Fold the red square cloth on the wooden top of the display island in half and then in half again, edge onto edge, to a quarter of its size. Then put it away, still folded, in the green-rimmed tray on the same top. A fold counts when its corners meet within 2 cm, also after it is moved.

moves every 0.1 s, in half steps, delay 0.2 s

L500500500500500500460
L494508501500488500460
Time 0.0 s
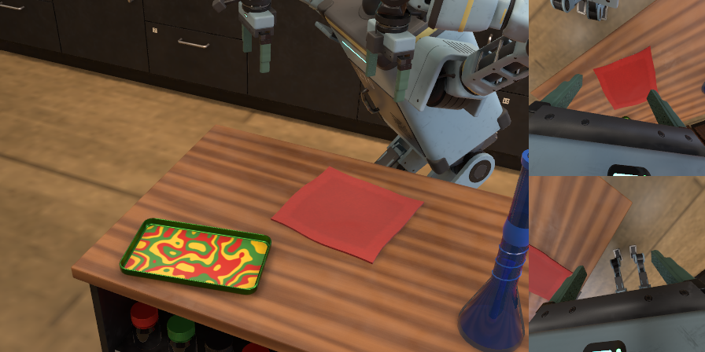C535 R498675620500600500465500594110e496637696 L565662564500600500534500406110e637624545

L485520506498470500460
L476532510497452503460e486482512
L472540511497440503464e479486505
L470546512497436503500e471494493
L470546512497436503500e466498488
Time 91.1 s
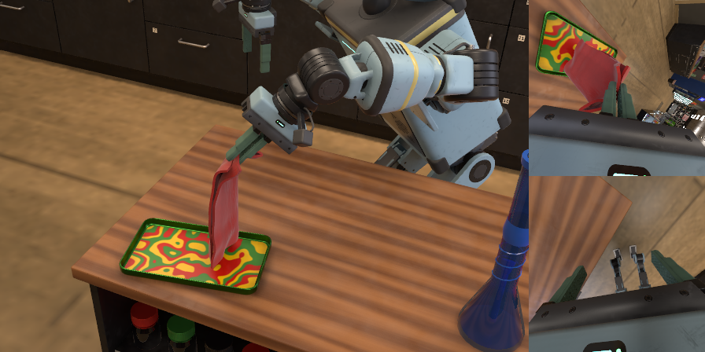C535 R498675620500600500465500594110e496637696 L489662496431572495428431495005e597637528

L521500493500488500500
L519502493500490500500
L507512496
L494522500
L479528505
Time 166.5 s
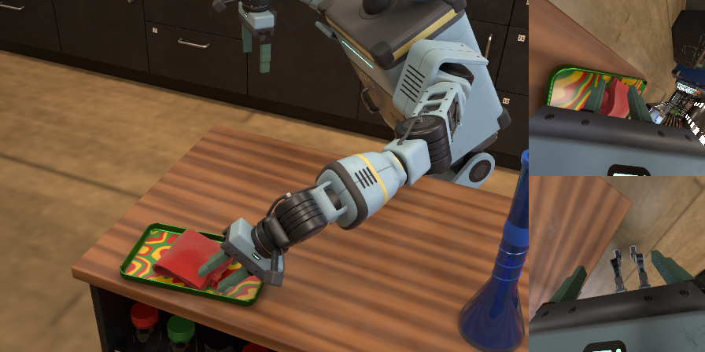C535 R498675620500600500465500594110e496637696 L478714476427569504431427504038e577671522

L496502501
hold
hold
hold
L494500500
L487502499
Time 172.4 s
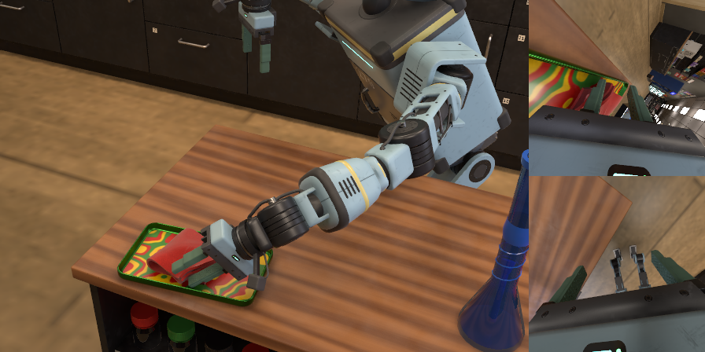C535 R498675620500600500465500594110e496637696 L465712477417556500444418485038e571674525

L512500499494506500500
L514502498494508500500
L512500497494510500500
L510502498494510500500
L506502499
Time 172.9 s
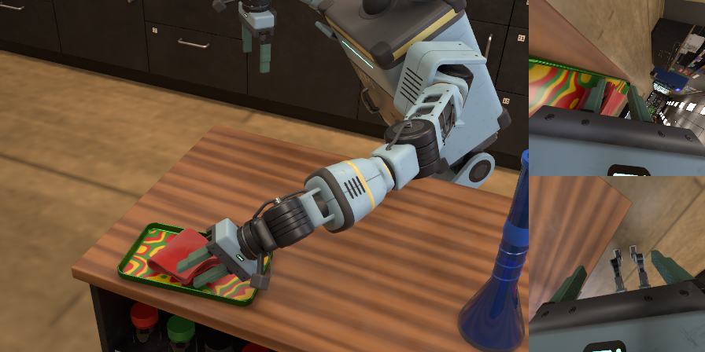C535 R498675620500600500465500594110e496637696 L468712477418557502443418494038e573674523

L504500499498502500500
hold
hold
L500498500494506500500
L500494500487510499500
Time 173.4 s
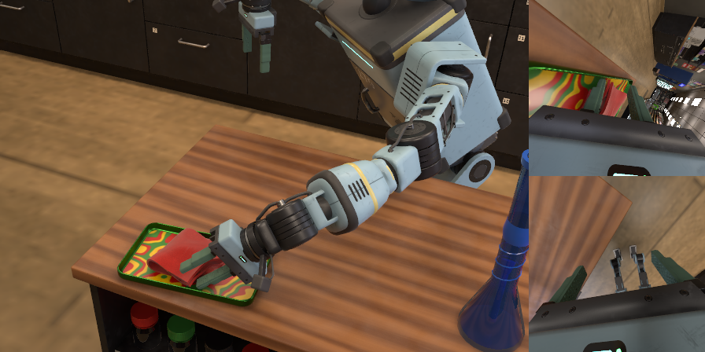C535 R498675620500600500465500594110e496637696 L469712476418556503443418497038e574675523

L500494498484512500500
L499494496484512500500
L500496494485510500500
L502498491488508501500
L504500493
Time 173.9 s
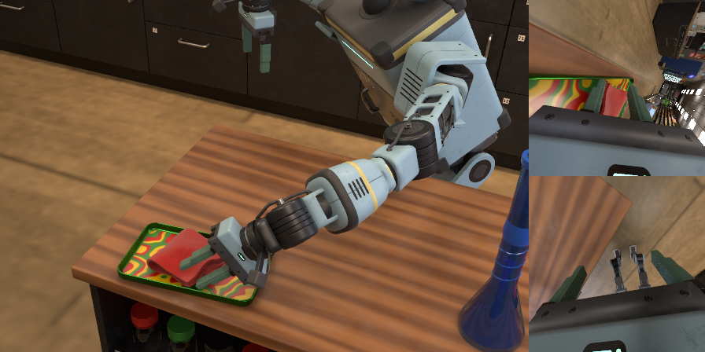C535 R498675620500600500465500594110e496637696 L469710476418557503444418514038e572675524

L507500494498502500500
L505500495
L501500498
hold
hold
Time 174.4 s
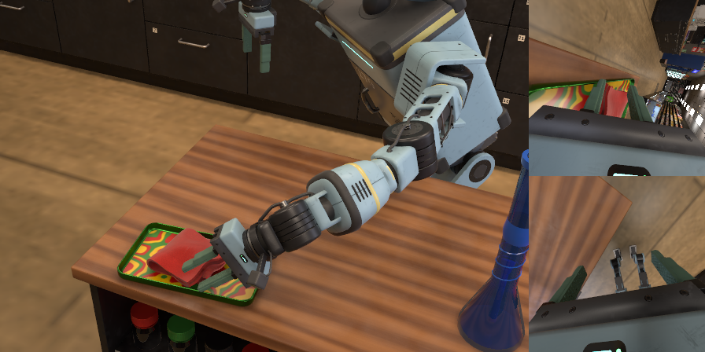C535 R498675620500600500465500594110e496637696 L470710474418557503445419517038e572675524

L505500503506496492500
L508502506513490486500
L502504508516488483500
L498510507514490484500
L491512506508494490500
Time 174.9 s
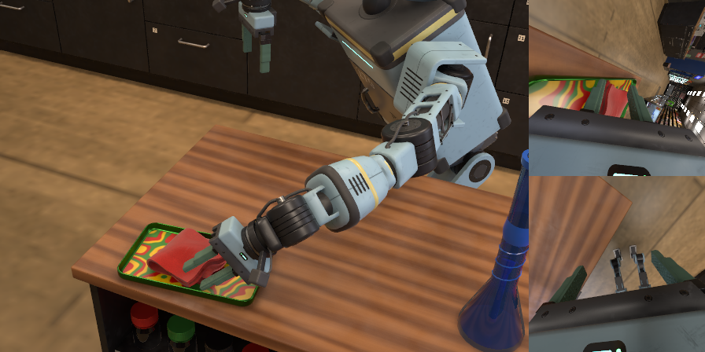C535 R498675620500600500465500594110e496637696 L471710475421562504439421510038e572674524

L491512506502498493500
L489512507
L489510507
L489510505
L490508502
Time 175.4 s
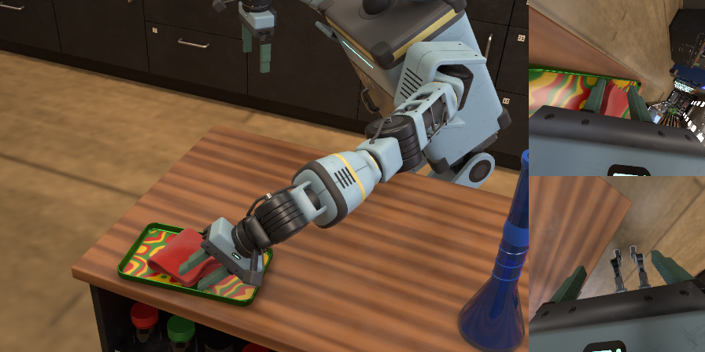C535 R498675620500600500465500594110e496637696 L469714477426567504433426503038e565674528

L493506504
hold
hold
hold
L502502500500498500493
L504504501498498500486
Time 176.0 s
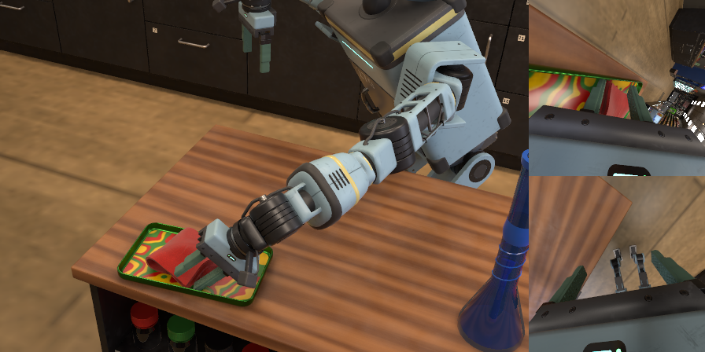C535 R498675620500600500465500594110e496637696 L467715478426567504433426503038e562676529

L506506500
L506506499500498498493
L506504499
L504502499501500498494e504506499
L506502499501500498500e504506499
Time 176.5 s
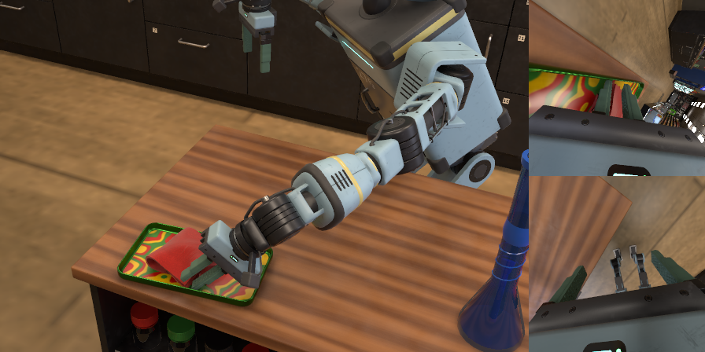C535 R498675620500600500465500594110e496637696 L468716477426568502432426503017e566674527

L504502501500498498489e511498495
L504498501
hold
L502504500
hold
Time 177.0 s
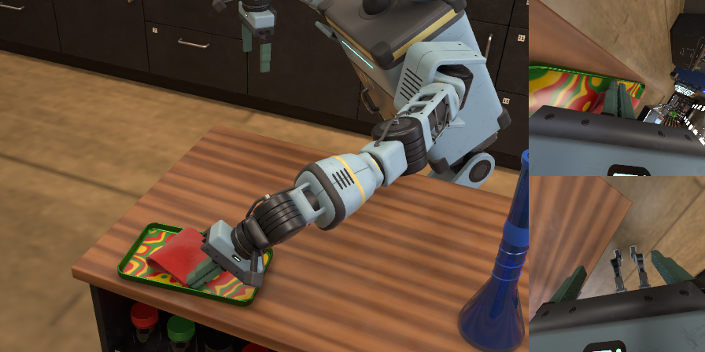C535 R498675620500600500465500594110e496637696 L469717477427569502431427502003e568674526

hold
L500498500
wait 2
L502496500
L504490501500502502500
L506488500501502504500
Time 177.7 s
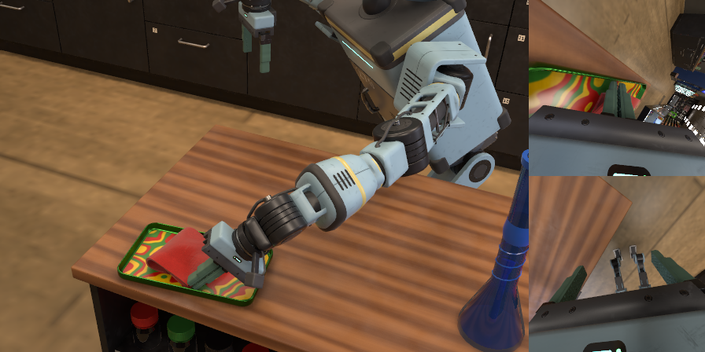C535 R498675620500600500465500594110e496637696 L469717477427569502431427502003e568674526

L510488499501500506500
L514490498500500508500
L518490499500500508500
L521492501500500508500
L521494501501500506500
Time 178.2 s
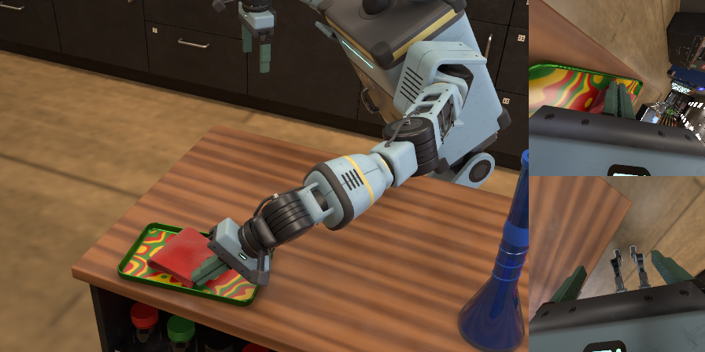C535 R498675620500600500465500594110e496637696 L472714477424565502435424502003e576673522

hold
L504500499
hold
L500500500
hold
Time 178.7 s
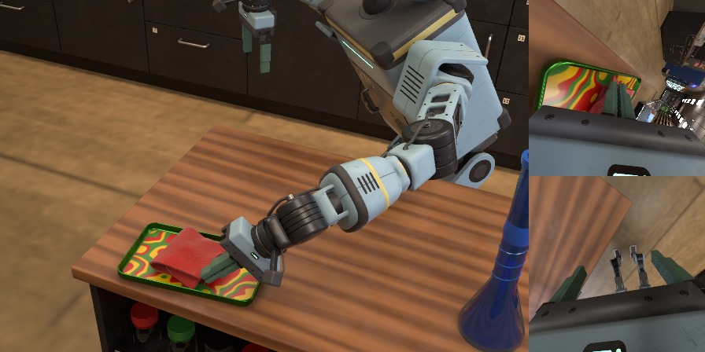C535 R498675620500600500465500594110e496637696 L475713477422562503438422502003e581672521

L496500499
L489506499499500496500
L484510500499500494500
L482512501498500492500
L484512500498500492500
L488510501500500494500
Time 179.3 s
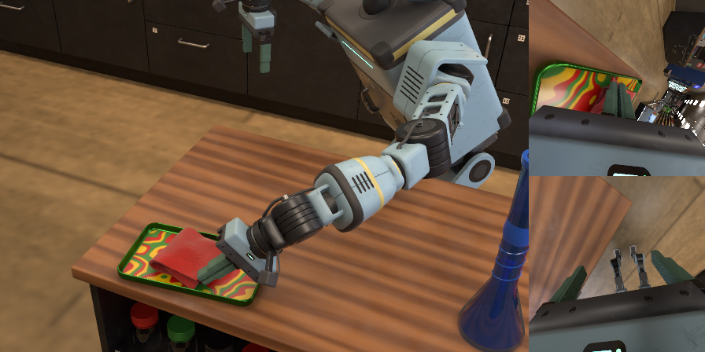C535 R498675620500600500465500594110e496637696 L473714477424565502435424502003e575673523

L490506501501500496510
L492502500
L494498500500500498512
L496496499
L500494500500500500506
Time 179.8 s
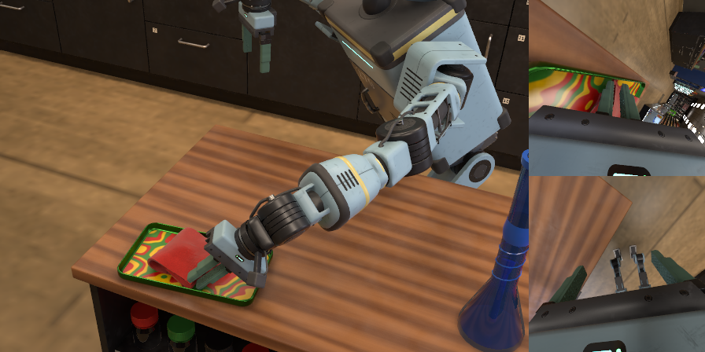C535 R498675620500600500465500594110e496637696 L470716477427568503432427502018e569674526

L506494500
L512492499500500500506
L514488498500498498500
L512484499496500493506
L506486500489504488500
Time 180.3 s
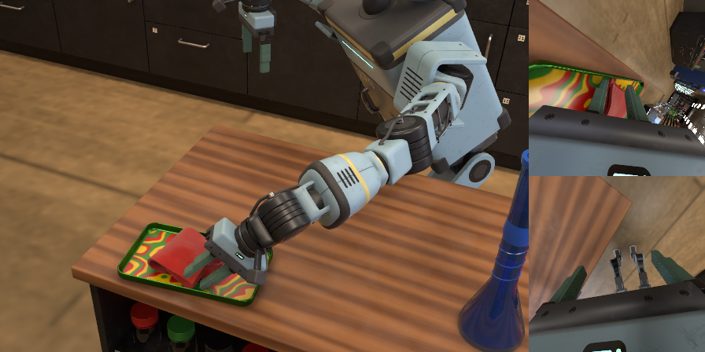C535 R498675620500600500465500594110e496637696 L471714477427568503432427503030e570673525

L500488500480508485500
L496488501474510480500
L494488501472510478500
L493490504472510478500
L491494506472510478500
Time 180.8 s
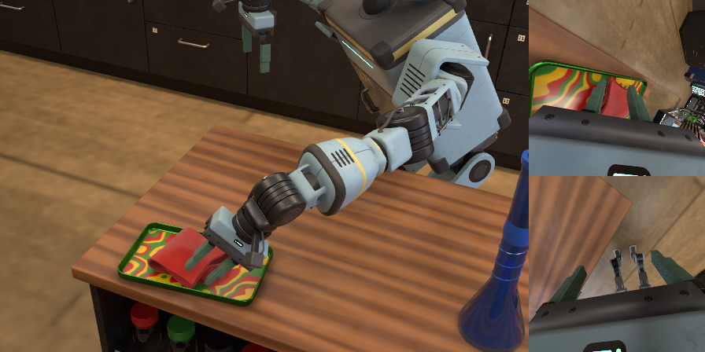C535 R498675620500600500465500594110e496637696 L472711477435576496424437515036e569667527

L489496507470510479500
L489500507470510479500
L489502507471510476500
L491506504474508478500
L492508502477508483500
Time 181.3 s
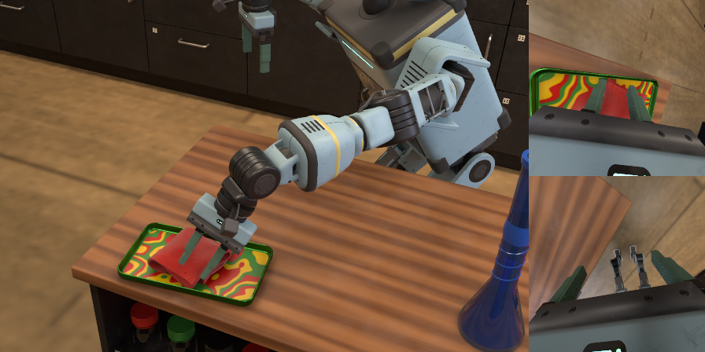C535 R498675620500600500465500594110e496637696 L470709479452585477415463538036e559661534

L498508500485506489500
L500504500493502496500
hold
hold
hold
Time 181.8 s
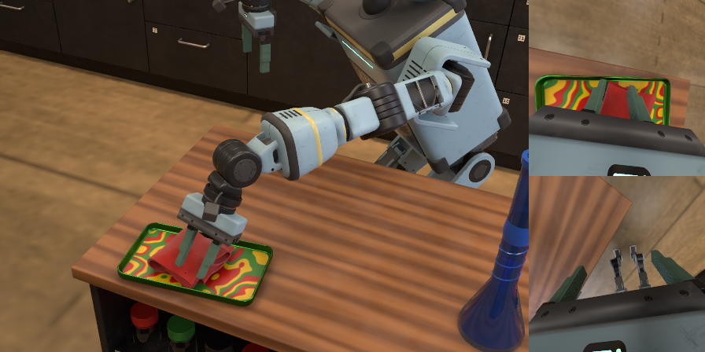C535 R498675620500600500465500594110e496637696 L469711479461586467414479547036e557660536

L500502500
L500506500500498500500e499508496
L500510498500494498500e498514500
L500512498e495508503
L500512500500496500500e500504500
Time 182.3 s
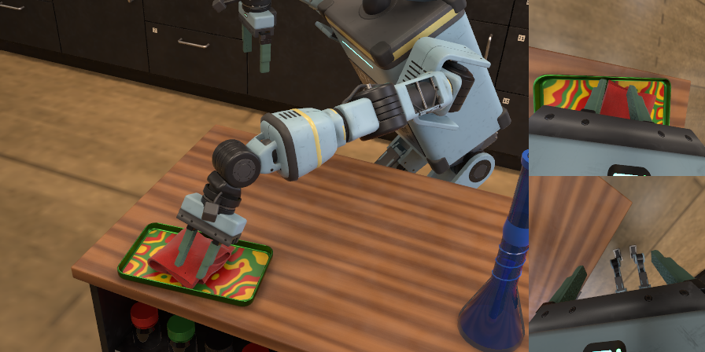C535 R498675620500600500465500594110e496637696 L469712479461586466414479546036e557661536

L500512500500496500500
L500512500500494500500
L500512500
L500512500500498500500
L500512500500498500500
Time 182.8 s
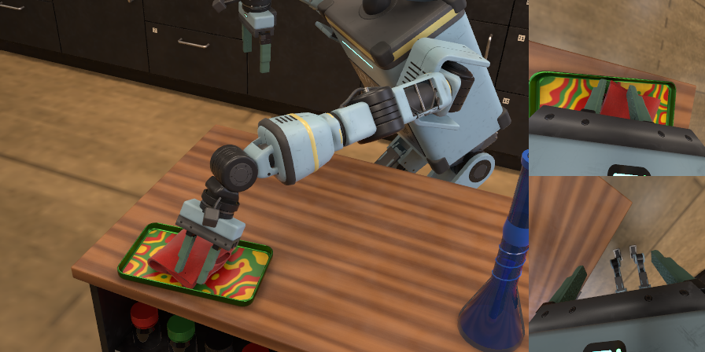C535 R498675620500600500465500594110e496637696 L469715479463586464411479541036e556663536

L500512500
L500512500
L500510500
L500508500
hold
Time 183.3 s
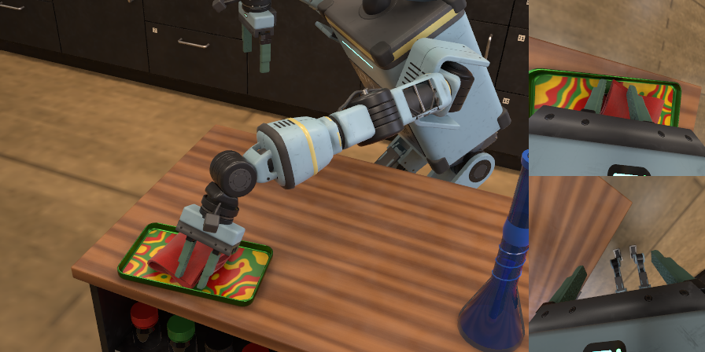C535 R498675620500600500465500594110e496637696 L468718479464586464411479540036e555664536

hold
hold
L493498506497502495491e494520500
Re500500500 L493498504496502491490e488540503
Re500500498 L496500499496500491490e485544504
L501500496496500493490e491540504
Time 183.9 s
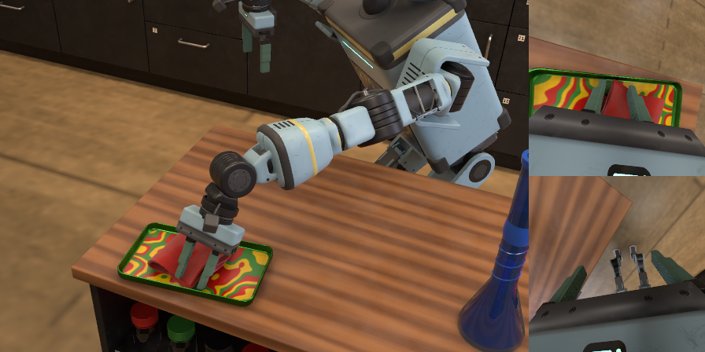C535 R498675620500600500465500594110e496637696 L468718480465586463411482542030e554668536

Le496530501
L504502499499500496494
L504500499499500496500e499512502
hold
L502502500500498498500
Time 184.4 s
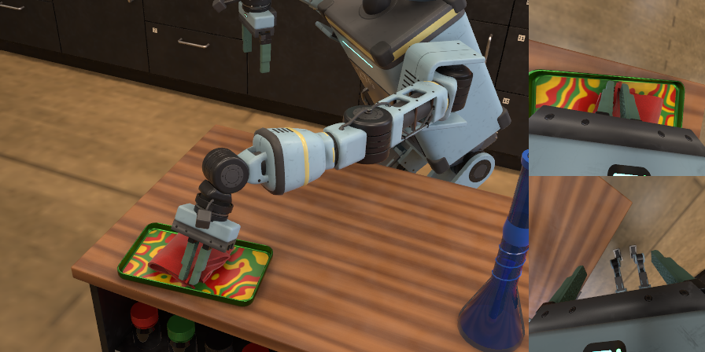C535 R498675620500600500465500594110e496637696 L468718479470587462410487542011e553675537

hold
hold
L500502500500500500494
L500502500500500500494
L500500500
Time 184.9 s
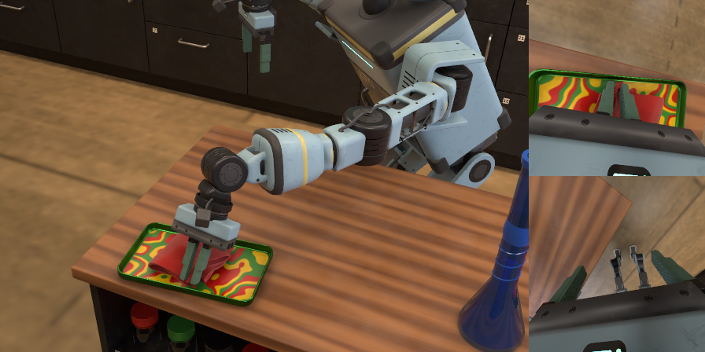C535 R498675620500600500465500594110e496637696 L469718479471587461410488542011e552675537

hold
hold
L500500500500500500490
hold
hold
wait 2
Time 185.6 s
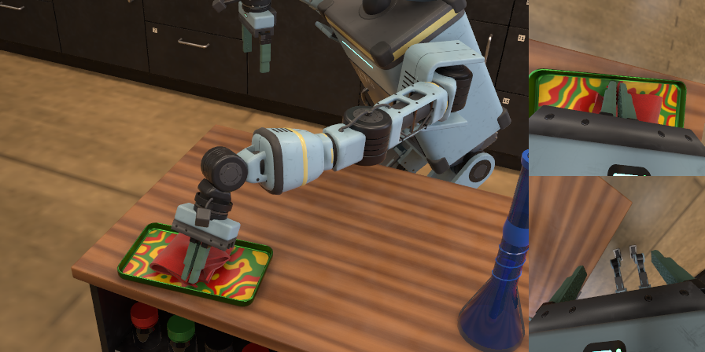C535 R498675620500600500465500594110e496637696 L469718479471587461410488542005e552675537

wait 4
L500502500
hold
hold
L496496501497504505500
L494488500494508510500
L500480498495508514500
L504476499496506517500
L506474500499504519500
L508476500498504517500
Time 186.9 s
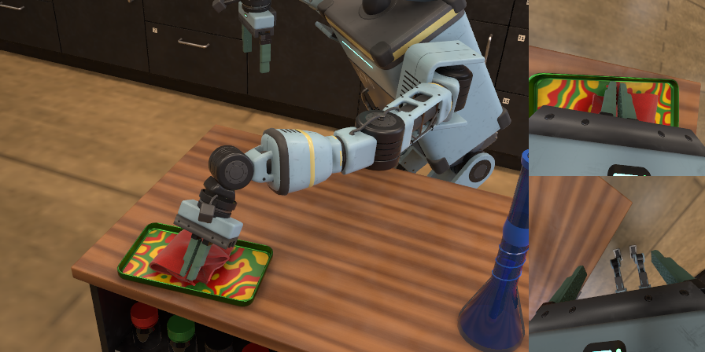C535 R498675620500600500465500594110e496637696 L468714479461583459413482546005e561674530

L506484500
hold
hold
L498500500500500502500
hold
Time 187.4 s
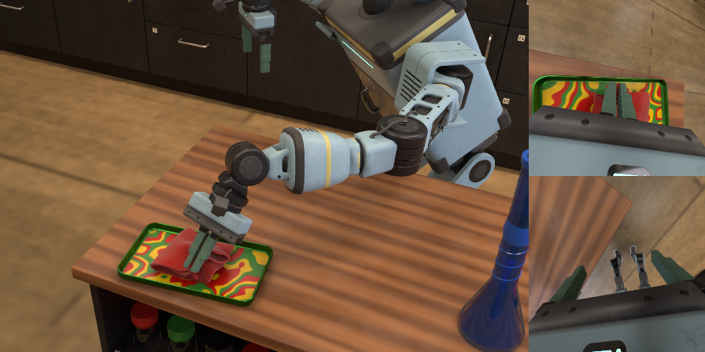C535 R498675620500600500465500594110e496637696 L469711479454579459416476548005e567674527

hold
L500486500501502506500
L498470500502502510500
L494458501503502514500
L486456503503502518500
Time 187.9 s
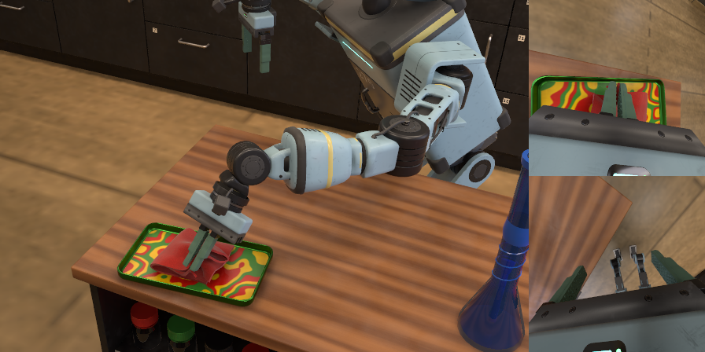C535 R498675620500600500465500594110e496637696 L469709479452578460417473548005e568674526

L483454504503502518500
L479454505503502518500
L479460505502504516500
L481470505502502514500
L488482503
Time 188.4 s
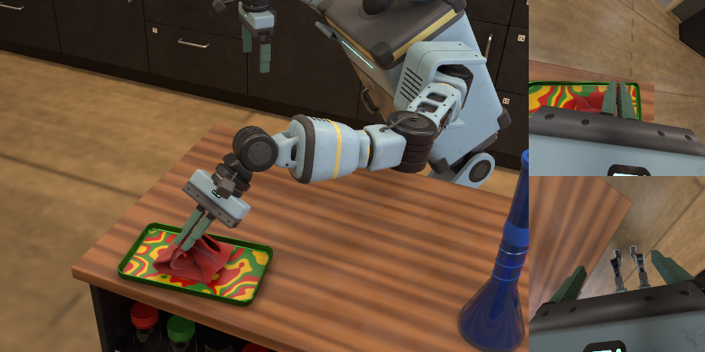C535 R498675620500600500465500594110e496637696 L465697480440570462423460549005e571671525

L496494501499500502500
hold
hold
hold
L498498500
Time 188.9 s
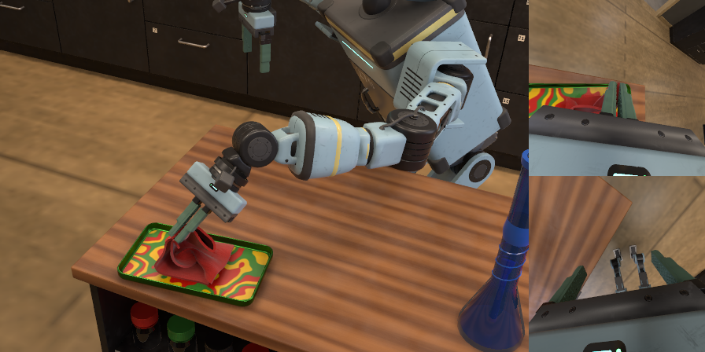C535 R498675620500600500465500594110e496637696 L463694481436567463425456550005e570670525

L489482505499500502500
L479464507497498503500
L475454506495498503500
L474454505492498502500
L476456504491498504500
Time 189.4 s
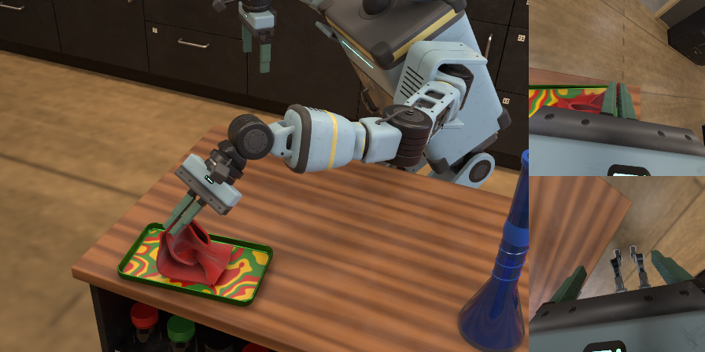C535 R498675620500600500465500594110e496637696 L460689482436566461425456550005e568668527

L476458504491500504500
L486474503
L496490501
hold
hold
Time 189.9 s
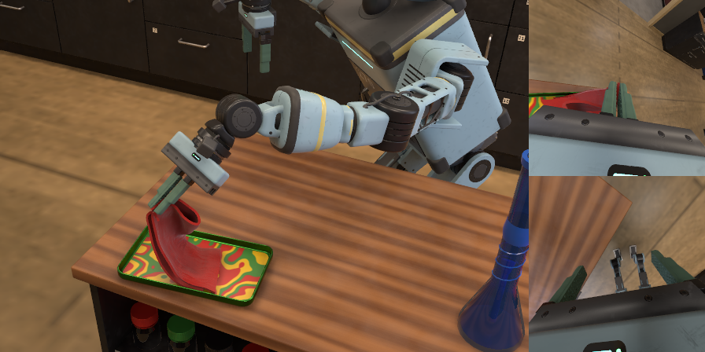C535 R498675620500600500465500594110e496637696 L455679483434562457426458552005e562663531

hold
hold
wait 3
L501490506
L504480509498498500500
L507472511
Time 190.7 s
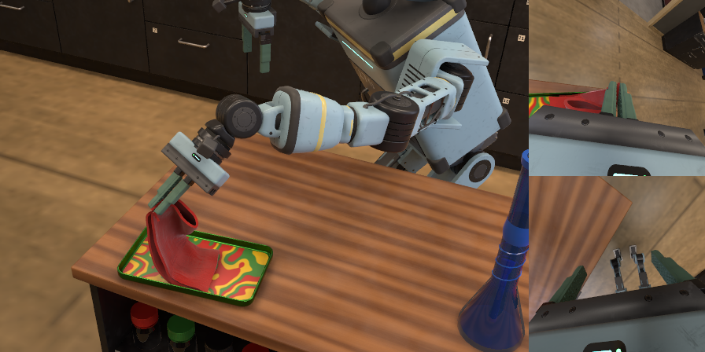C535 R498675620500600500465500594110e496637696 L455680483434562457426458552005e562663531

L507474513
L507476513502500500500
L506482509e504496499
L503488505e504502499
hold
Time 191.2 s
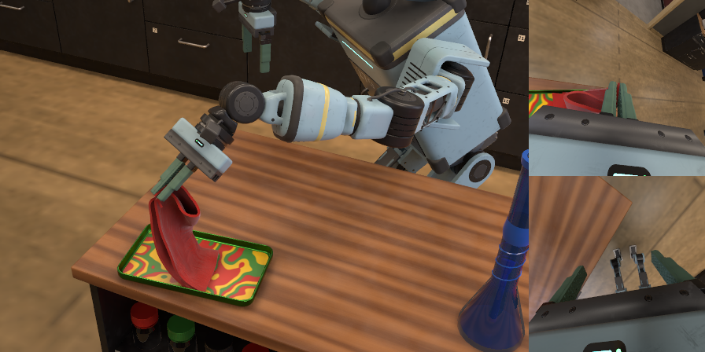C535 R498675620500600500465500594110e496637696 L457674485435562456425458552005e564660531

hold
hold
hold
hold
hold
hold
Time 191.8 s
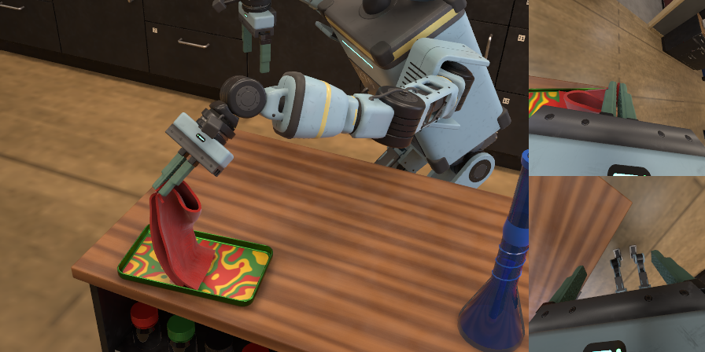C535 R498675620500600500465500594110e496637696 L457672486435562456425458552005e564660531

L498510500502502500500
L498520500
L496528499504500499500
L496532499505498497500
L496534501505496495500
L498532500507496494500
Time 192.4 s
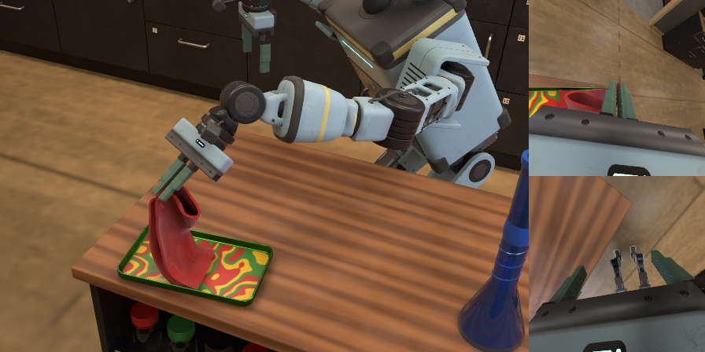C535 R498675620500600500465500594110e496637696 L457676486435563457425458551005e564662531

L498528499507498496500
L499524496505498497500
L501514498
L500504500
L500500500
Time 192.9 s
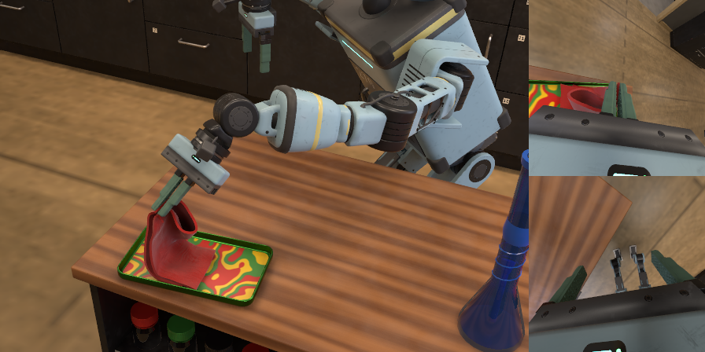C535 R498675620500600500465500594110e496637696 L456684486439568459422458547005e561664532

hold
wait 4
L502498500
L513498495
L526496489501500498500
L541498483504500493500
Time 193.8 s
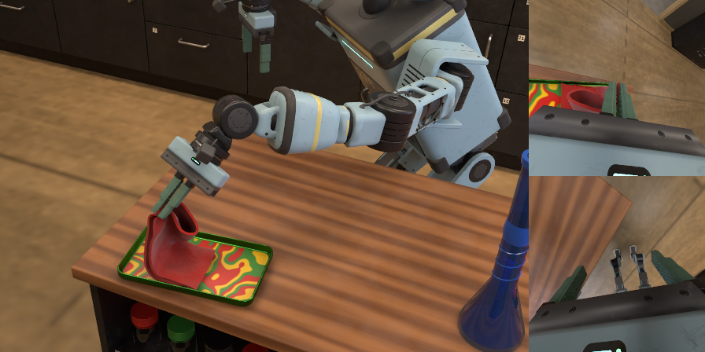C535 R498675620500600500465500594110e496637696 L456684486439568459422458547005e562664531

L549504481506500490500e528506480
L554514478507498488500
L556524475507498486500
L554532478508498483500
L551540483510498483500
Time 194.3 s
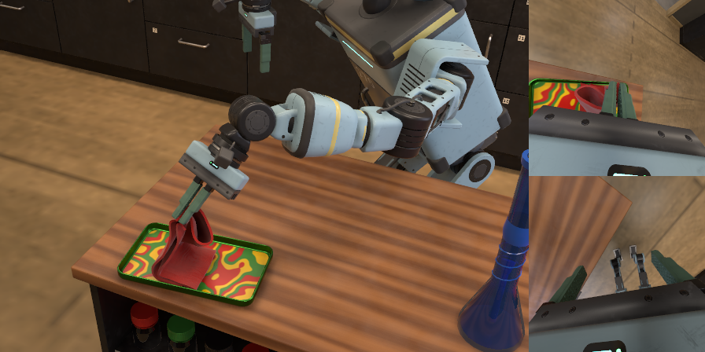C535 R498675620500600500465500594110e496637696 L469686481445574462419462544005e570665526

L547546484510498483500
L540544486509498485500
L523528492506498490500
L508510498
hold
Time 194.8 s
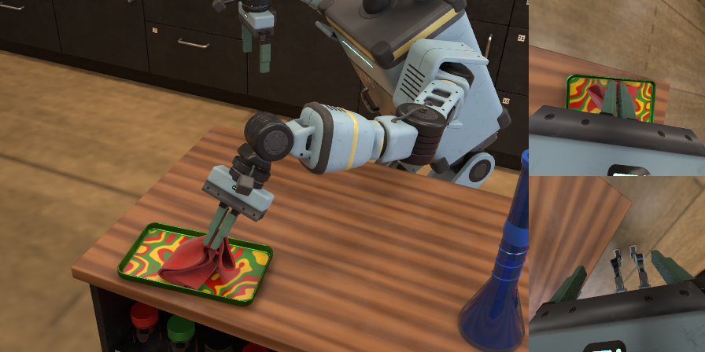C535 R498675620500600500465500594110e496637696 L481696476456584468414470541005e574666524

hold
hold
L502498514503500497500
L502498531509498494500
L503500543515498492500
